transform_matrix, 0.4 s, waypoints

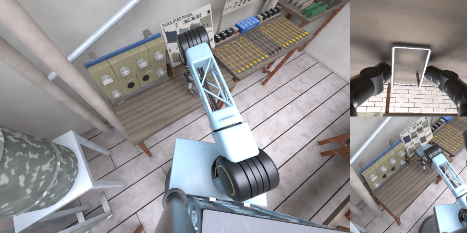R 708 123 26, -36 -45 -81, 75 -66 3, 44, tips 0 -35 176, 30 108 170, 0 32 178, -30 110 168. Base. Camera 0 212 1014, 41 6 -91, 14 -99 0
matrix: 0.551 0.751 -0.364 0.708 0.601 -0.660 -0.451 0.123 -0.579 0.030 -0.815 0.026; gripper: 0.044; thumb: 0.000 -0.035 0.176; index: 0.030 0.108 0.170; middle: 0.000 0.032 0.178; ring: -0.030 0.110 0.168
base: 0.000 0.000 0.000

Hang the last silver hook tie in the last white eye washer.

matrix: 0.549 0.751 -0.367 0.708 0.602 -0.660 -0.450 0.123 -0.580 0.026 -0.814 0.056; gripper: 0.029; thumb: 0.000 -0.027 0.174; middle: 0.000 0.019 0.175; ring: -0.030 0.098 0.175
